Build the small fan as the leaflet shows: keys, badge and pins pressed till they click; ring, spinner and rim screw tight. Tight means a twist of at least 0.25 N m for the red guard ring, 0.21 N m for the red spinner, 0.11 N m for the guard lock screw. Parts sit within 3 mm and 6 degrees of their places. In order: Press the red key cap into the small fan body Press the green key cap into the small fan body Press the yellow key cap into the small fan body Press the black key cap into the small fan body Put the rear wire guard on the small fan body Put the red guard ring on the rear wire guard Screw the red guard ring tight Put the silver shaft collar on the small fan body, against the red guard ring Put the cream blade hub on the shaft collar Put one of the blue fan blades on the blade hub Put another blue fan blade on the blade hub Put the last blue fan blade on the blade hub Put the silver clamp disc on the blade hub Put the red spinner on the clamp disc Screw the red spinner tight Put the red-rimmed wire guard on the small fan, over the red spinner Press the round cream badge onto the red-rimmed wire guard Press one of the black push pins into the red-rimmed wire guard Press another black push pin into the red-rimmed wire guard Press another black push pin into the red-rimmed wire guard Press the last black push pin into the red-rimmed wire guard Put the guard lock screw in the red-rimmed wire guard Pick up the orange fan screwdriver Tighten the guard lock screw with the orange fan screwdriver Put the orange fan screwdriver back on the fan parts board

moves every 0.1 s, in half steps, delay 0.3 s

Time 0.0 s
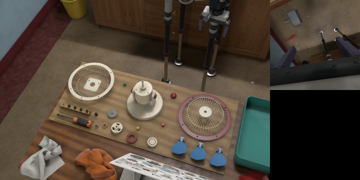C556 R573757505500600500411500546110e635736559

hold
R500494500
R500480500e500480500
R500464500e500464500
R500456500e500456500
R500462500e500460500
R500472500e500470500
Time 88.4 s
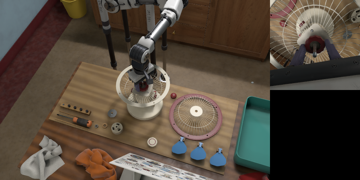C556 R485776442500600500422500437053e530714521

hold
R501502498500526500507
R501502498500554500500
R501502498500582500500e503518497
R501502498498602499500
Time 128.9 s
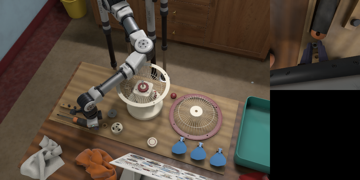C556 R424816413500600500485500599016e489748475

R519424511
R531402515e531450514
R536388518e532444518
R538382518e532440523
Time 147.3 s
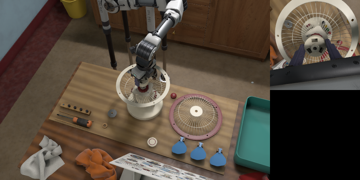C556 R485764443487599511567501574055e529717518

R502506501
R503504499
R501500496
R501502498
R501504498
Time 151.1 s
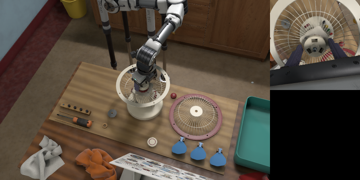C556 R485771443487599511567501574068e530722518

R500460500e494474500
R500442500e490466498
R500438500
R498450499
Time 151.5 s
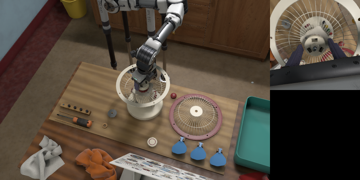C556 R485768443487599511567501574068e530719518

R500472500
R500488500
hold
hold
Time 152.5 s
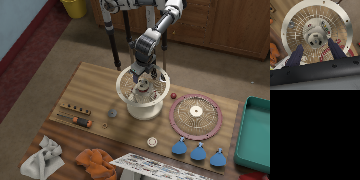C556 R485756443487599511567501574068e528714518

B499516500
B499519500
B499523499
B499526499
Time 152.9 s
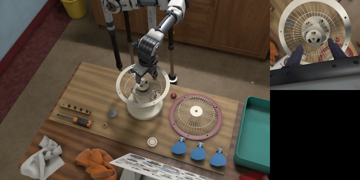C556 R489756442487599511567501574068e533714516

B498528500
B498530500
B498532500
B498535499
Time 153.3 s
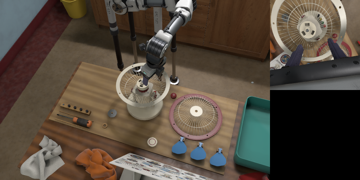C556 R498756438487599511567501574068e543714513

B498537499
B498539499
B498541500
B498543500
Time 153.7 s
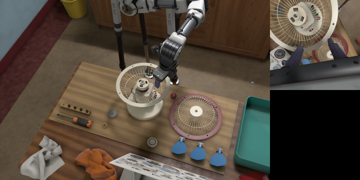C556 R511756434487599511567501574068e557714508

B498544500
B497544499
B497545499
B497546499
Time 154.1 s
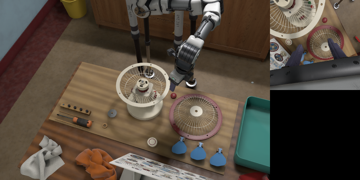C556 R528756428487599511567501574068e574714502

B498546500
B498546500
B497546499
B497545499
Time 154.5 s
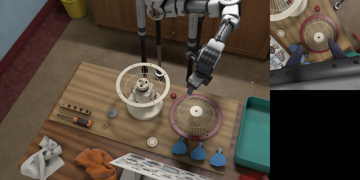C556 R546756423487599511567501574068e593714496

B497545500
B498544500
B498543499
B498541499
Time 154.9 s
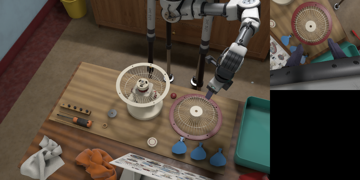C556 R565756416487599511567501574068e611714490

B498540500
B498538500
B498536499
B498534499
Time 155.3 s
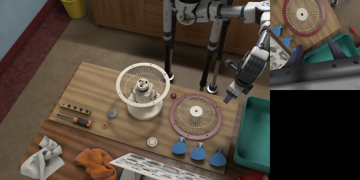C556 R582756411487599511568501574068e628714484

B498532500
B498529500
B498526500
B499523499
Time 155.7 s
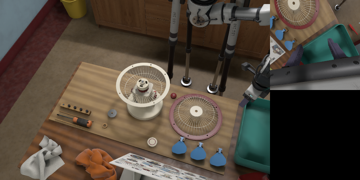C556 R596756406487599511568501574068e642714480

B499520499
B499517500
B499515500
B499512500
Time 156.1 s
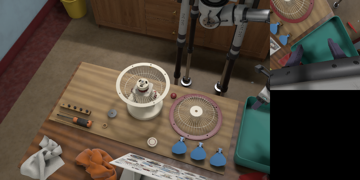C556 R606756402487599511568501574068e651714476

B500508500
B500504500
hold
hold
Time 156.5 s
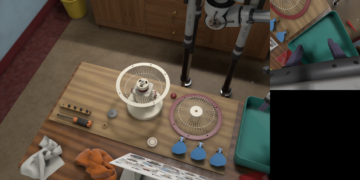C556 R612756401487599511568501574068e656714475

hold
hold
R492504499500494500497
R480510497498486499508
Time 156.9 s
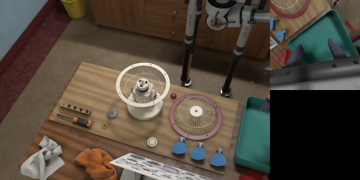C556 R612756400487599511568501573068e656714475

R458518493499474497500
R440526491498462495497e488490485
R419536487496448494500e482484479
R406544484496436494500e474480467
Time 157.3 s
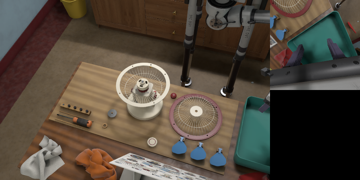C556 R608758400487599509560501580065e656715474

R397548484498430493500
R394548482499428491497e459504438
R391550483499428491500e451512431
R393550484501428492497e438496430
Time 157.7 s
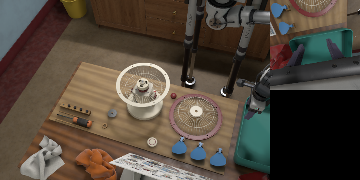C556 R588767397490599502520500598062e650711467

R395548485501428492500e426490428
R392546486503428492497e424520423
R390548485503428492500e418534423
R390550485505428493497e407524429
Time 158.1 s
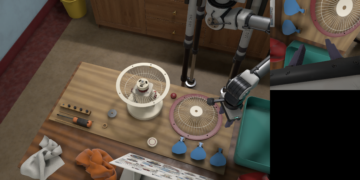C556 R566778393497600499468500595056e637711451

R394548487505428493500e401516438
R400544489506432496497e406520448
R414544490505442498500e420520462
R435542491503456499497
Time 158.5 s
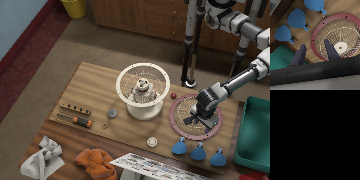C556 R542788391503600502424501565050e617716436

R462538494502474501500
R484530496500490500497
R498516499500498500500
R500506500500500500497
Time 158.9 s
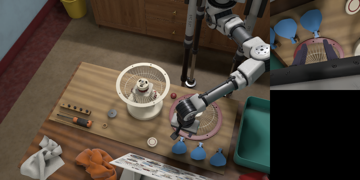C556 R528797389503600506407500537044e603721430

hold
R500500500500500500497
hold
R500498500500500500497
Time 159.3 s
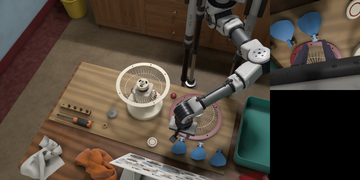C556 R528799389503600506407500536038e603723429

hold
R500502500500500500496
R501516503
R501528503
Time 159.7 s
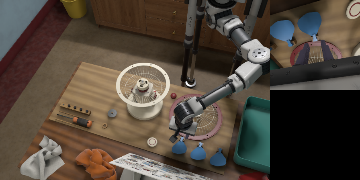C556 R528799389503600506407500536032e603723429

R501534503499502502500
R501534503e501510498
R501530503e497510497
R500522500
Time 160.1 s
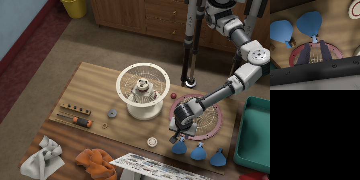C556 R528804389502600506407500536028e603725429

R500512500
R500504500
hold
R500500500500500500472
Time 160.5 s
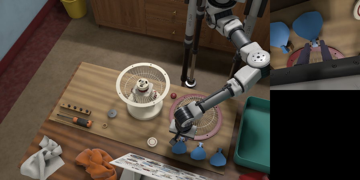C556 R528809389502600506407500537028e603727428

hold
hold
hold
hold
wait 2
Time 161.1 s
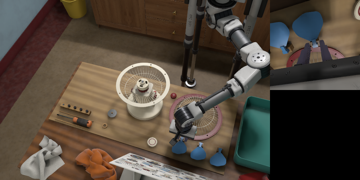C556 R528809389502600506407500537014e603727428

hold
R500488500
R498474499
R494460504
R486448514
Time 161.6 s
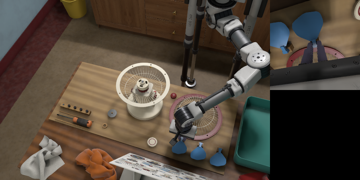C556 R528808389502600506407500537013e603727429

R474432529498500499500e493454508
R464418540e488444510
R455406547497500501500e483442511
R451400552e482454508
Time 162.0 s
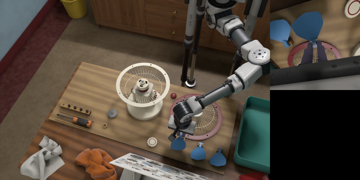C556 R524795394502600505407500537013e603721430

R450398554e482474504
R450400554500500500500e477492498
R446404555497498501500e470494495
R439414561e458476499
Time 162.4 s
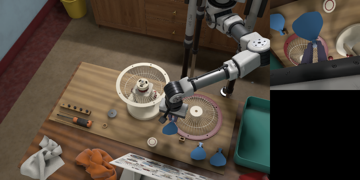C556 R515776403502600504407500537013e599711431

R431436573497500501500
R420458584e434492495
R419480587e426506492
R420494584497500501500e427502496
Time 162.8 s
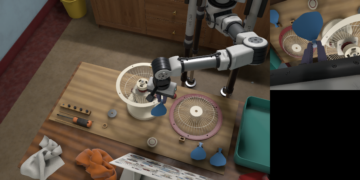C556 R502758417501600502407500536013e591707431

R437508568e441500499
R454518551e457500501
R475526527e477508498
R492528510
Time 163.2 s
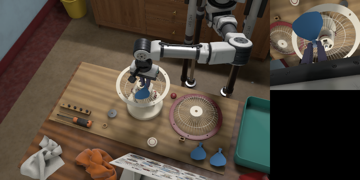C556 R486756434501600500407501536013e576707431

R500520500
hold
hold
hold
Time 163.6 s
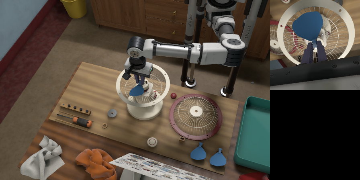C556 R483761438500600500407500536013e573709430

R501502498500500500507
R503508499
R503510499
R501506498
R500504500
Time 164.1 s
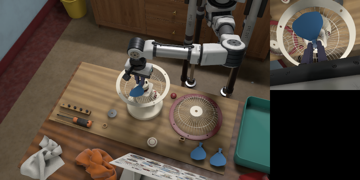C556 R483762437500600500407500536013e573710430

R500504500
R499504497
R497504497
hold
R498504499
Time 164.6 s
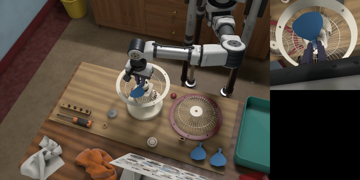C556 R484763437500600500407500536013e573710430

R499504502
hold
R502502501
R504500501
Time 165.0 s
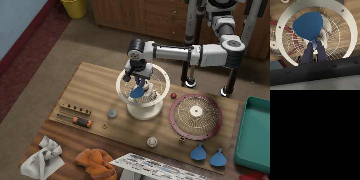C556 R483763437501600500407500536013e573710430

R502502501
R501504498
R499504497
R498504499
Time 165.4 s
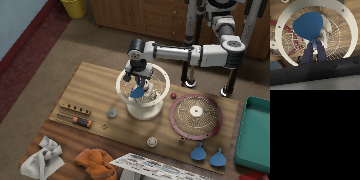C556 R484764438500600500407500536013e574710430

hold
hold
hold
R500502500
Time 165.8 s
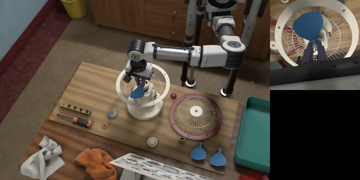C556 R483765437500600500407500536013e573711429

R500506500
R500510500
R500510500
R500510500
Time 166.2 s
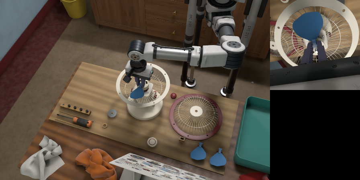C556 R483765437500600500407500536013e573711429

R500510500
hold
hold
R500502500500498500514
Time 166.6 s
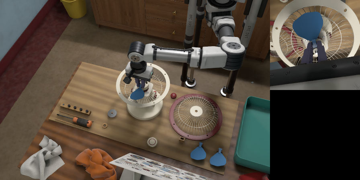C556 R483767437500600500407500536013e573712429

R500502500500498500510
hold
hold
hold
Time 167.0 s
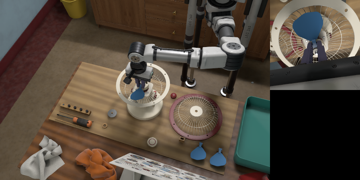C556 R483768438500600500406500535013e573712429

hold
R500496500
R501486498
R503472497
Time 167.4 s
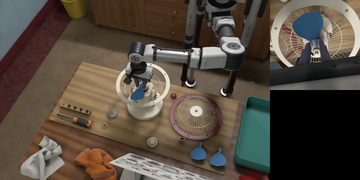C556 R483768438500600500406500535023e573713429

R516456487
R534450472500502500505e534478506
R559456449e557482506
R581472432503500499500e575496504
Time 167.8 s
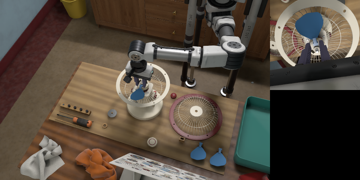C556 R485762436500600500406500535023e575710429

R590502422e580514502
R591528421503500499500e580526502
R588548424503500499500e574534502
R586560429503500499500e567536503
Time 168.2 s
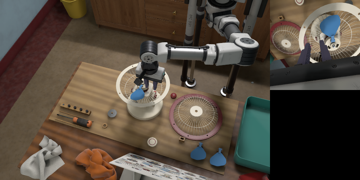C556 R500757423500600501407500536028e589710430

R582568432
R579570431501500498500
R579572431503500499500
R580572433e544540508
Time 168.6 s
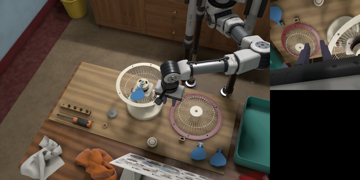C556 R518769407501600503407500536028e604718431

R582572434501500498500e543532511
R580570433501500498500e531536507
R571570439e527536508
R559564449501500498500
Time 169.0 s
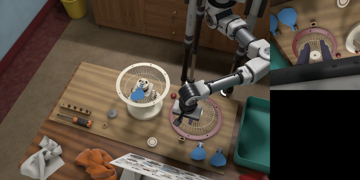C556 R535784393502600505407500536028e614727432

R537550469
R516534487500498500500
R505518498
R502506501500500500500
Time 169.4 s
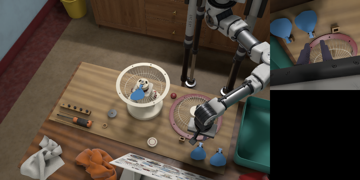C556 R548797382503600506407500536028e618734433

hold
hold
R498500499
R498502499
R500512500
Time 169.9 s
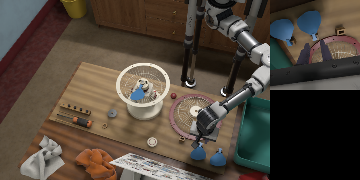C556 R548800382502600506407500536028e619735433

R500524500
R501532498
R501534498
R500530500
R500522500e499506497
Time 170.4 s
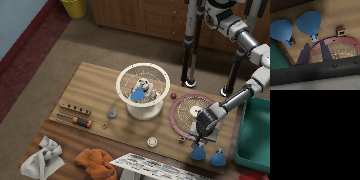C556 R548804382502600506407500536028e618738433

R500512500
hold
hold
R500500500500500500472
